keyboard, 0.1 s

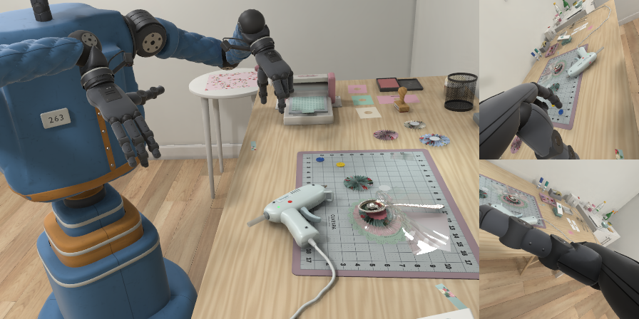R -256 380 834, 0 100 0, 61 0 -79, 96, tips 124 1 32, 32 128 111, 6 124 121, -21 133 108. L 54 418 1124, 1 100 -2, -54 2 84, 54, tips 17 4 124, 27 -89 124, 6 -44 75, -13 -40 67. Camera 1316, -4 46 89, 100 9 0

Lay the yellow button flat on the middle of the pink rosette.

L> d15 f6 s13 k1 e4 l1 x13 thumb 0 -4 -4 index -1 6 -7
